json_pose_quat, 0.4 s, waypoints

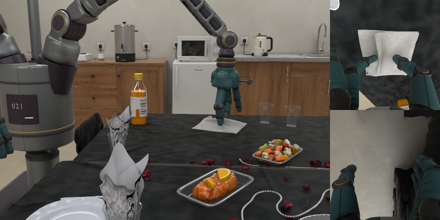R 742 126 49, 0 0 -100, 0 100 0, 202, tips 0 -119 232, 37 116 235, 0 116 235, -37 116 235. L 115 934 1, 2 -1 -100, 93 -36 2, 53, tips 0 42 232, 37 -161 210, 0 -39 234, -37 -164 207. Camera 1581 775 364, -97 -7 -22, -8 100 0
{"right": {"position": [0.742, 0.126, 0.049], "rotation": [0.001, 0.000, -1.000, 0.001], "gripper": 0.202, "thumb": [0.000, -0.119, 0.232], "index": [0.037, 0.116, 0.235], "middle": [0.000, 0.116, 0.235], "ring": [-0.037, 0.116, 0.235]}, "left": {"position": [0.115, 0.934, 0.001], "rotation": [0.007, 0.825, 0.565, 0.004], "gripper": 0.053, "thumb": [0.000, 0.042, 0.232], "index": [0.037, -0.161, 0.210], "middle": [0.000, -0.039, 0.234], "ring": [-0.037, -0.164, 0.207]}}

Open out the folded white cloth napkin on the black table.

{"right": {"rotation": [0.001, 0.000, -1.000, 0.000]}, "left": {"position": [0.086, 0.945, 0.004], "rotation": [0.018, 0.825, 0.565, 0.009], "gripper": 0.052, "index": [0.037, -0.165, 0.206], "middle": [0.000, -0.039, 0.235], "ring": [-0.037, -0.165, 0.206]}}
